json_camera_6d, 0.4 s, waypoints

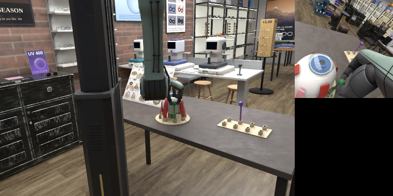R 152 23 1210, 5 93 35, 100 -6 3, 6, tips 20 39 148, 21 73 150, 9 54 76, -13 52 68. Base. Camera 1314, -4 -96 -29
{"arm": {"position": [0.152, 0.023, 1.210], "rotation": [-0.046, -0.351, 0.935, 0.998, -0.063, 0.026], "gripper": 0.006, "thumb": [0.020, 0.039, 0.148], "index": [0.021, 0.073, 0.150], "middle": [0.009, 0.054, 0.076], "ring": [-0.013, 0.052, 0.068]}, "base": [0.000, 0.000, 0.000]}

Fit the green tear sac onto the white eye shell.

{"arm": {"position": [0.152, 0.028, 1.212], "rotation": [-0.047, -0.351, 0.935, 0.998, -0.062, 0.027], "gripper": 0.000, "thumb": [0.021, 0.053, 0.144], "index": [0.023, 0.059, 0.145], "middle": [0.009, 0.055, 0.076], "ring": [-0.013, 0.051, 0.068]}, "base": [0.000, 0.000, -0.001]}
